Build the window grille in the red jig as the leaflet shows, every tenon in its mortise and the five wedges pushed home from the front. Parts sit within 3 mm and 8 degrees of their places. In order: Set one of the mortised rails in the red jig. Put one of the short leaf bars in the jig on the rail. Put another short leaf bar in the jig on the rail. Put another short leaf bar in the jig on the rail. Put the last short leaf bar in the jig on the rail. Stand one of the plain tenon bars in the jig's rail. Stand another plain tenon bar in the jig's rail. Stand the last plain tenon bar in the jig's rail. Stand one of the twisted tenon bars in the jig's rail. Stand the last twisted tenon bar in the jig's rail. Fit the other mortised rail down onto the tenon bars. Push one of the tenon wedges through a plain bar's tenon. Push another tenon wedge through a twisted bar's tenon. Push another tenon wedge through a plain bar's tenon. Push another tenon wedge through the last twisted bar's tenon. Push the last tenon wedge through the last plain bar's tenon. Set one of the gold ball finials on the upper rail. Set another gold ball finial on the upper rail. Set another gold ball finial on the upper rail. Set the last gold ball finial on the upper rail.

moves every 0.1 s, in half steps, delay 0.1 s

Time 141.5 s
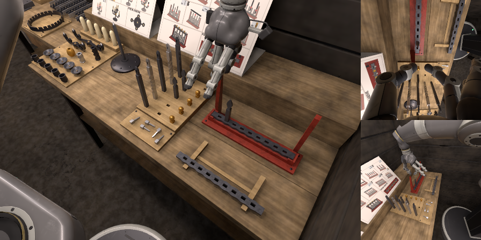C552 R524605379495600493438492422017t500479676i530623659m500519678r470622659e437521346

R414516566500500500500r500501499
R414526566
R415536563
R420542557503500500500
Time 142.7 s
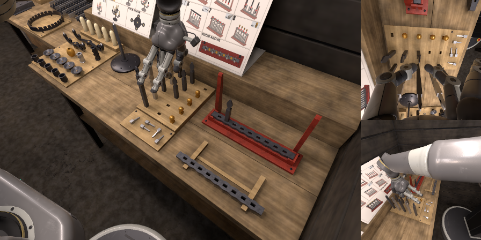C552 R488627405495600495437493422017t500479676i530624657m500519678r470624657e414534353

R502500499
hold
hold
hold
R503510500
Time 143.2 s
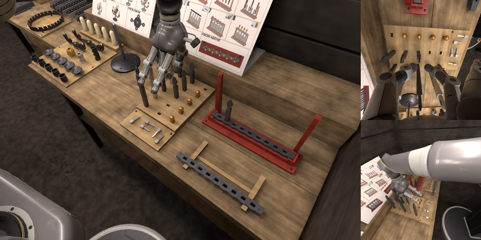C552 R488628405495600495437493422017t500479676i530624657m500519678r470624657e414534353

R506522501
R506534501
R504536499
R502528499
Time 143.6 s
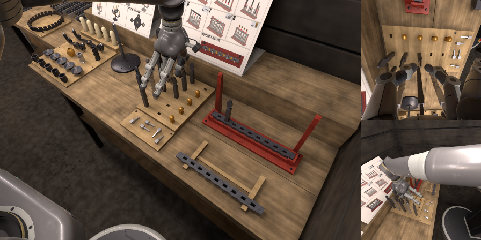C552 R489633405495600495437493422017t500479676i530624657m500519678r470624657e415537354

R500518500t500504500m500496500
R500510500t500505500m500495500
R499506498m500495500
R499504498t500505500m500495500
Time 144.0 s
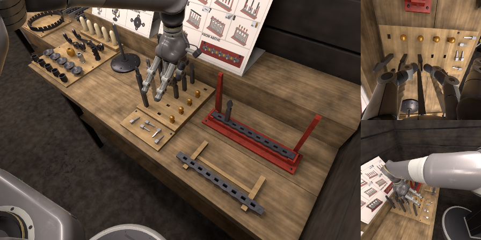C552 R489637405495600495437493422011t500482676i530624657m500516678r470624657e415539355

R500502500t500505500m500495500
Rm500495500
Rt500502500m500499500
Rt500508497i500499501m500486494r500498503
Rt500516492i500495504m500473486r500495504
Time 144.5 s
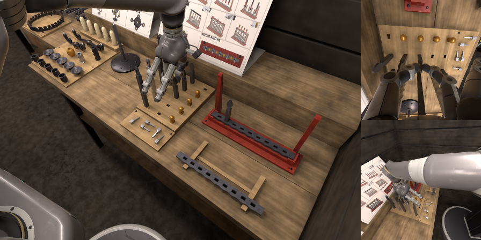C552 R489637405495600495437493422004t500486676i530624658m500512679r470624657e415539355

R500498500t500523488i500491507m500464478r500493506
R499484498i500491507r500492506
R500464497t500523488i500492506m500465479r500492506
R502444499i500492505r500492506
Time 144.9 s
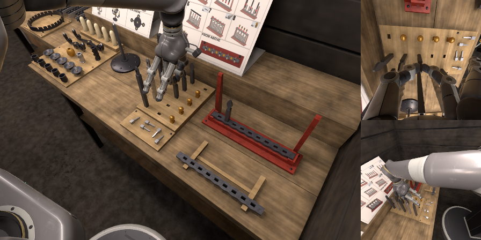C552 R489636405495600495437493422000t500487675i530617664m500510678r470618662e415539355

R504434499i500492505r500492505
R507432487i500492505r500492505
R512442466i500492505r500492505
R520464434i500492505r500492505
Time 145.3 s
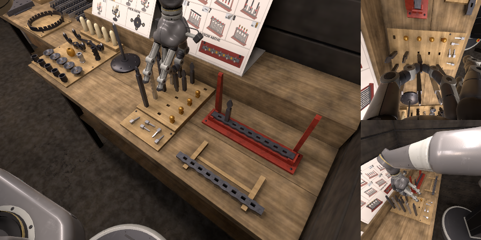C552 R490621403496600495437494422000t500487675i530606670m500510678r470607669e415531352

R529488410i500492504r500492505
R534498400r500491504
R537496401
R545498405497500500500i500497501r500495502
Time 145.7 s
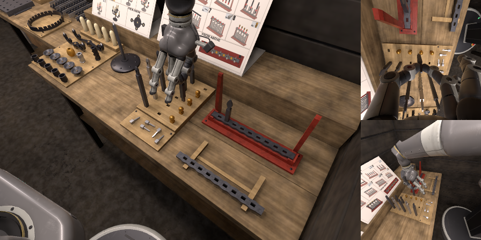C552 R496619386495600496437494422000t500487675i530598675m500510678r470599674e414522348

R556500412e534490494
R569502419
R577504423
R582504427
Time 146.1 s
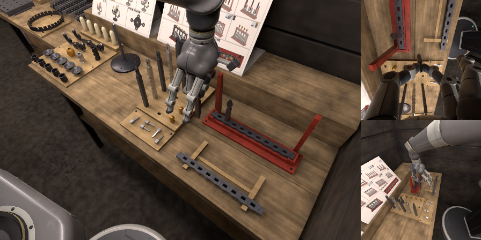C552 R510619365495600495438493422000t500487675i530595676m500510678r470594676e421518346

R586504434
R593508456
R596510484
R591510521
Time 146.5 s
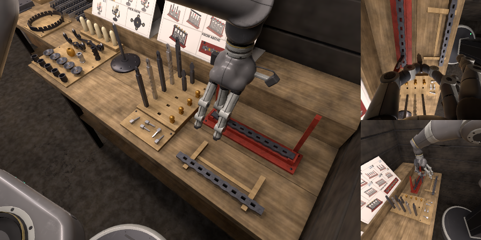C552 R530621353495600494438492422000t500487675i530595676m500510678r470594676e438519345

R578512546
R553516543
R529522528
R513518513
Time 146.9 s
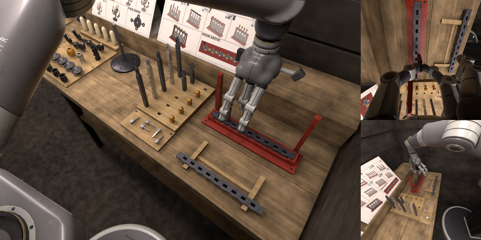C552 R545624360495600493438492422000t500487675i530595676m500510678r470594676e454529345

R502512506
hold
hold
hold
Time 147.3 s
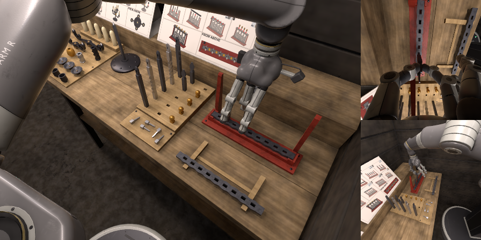C552 R546626362495600494437493422000t500487675i530595676m500510678r470594676e456532346

hold
R498502501
R497506500
R496508498
R496508498
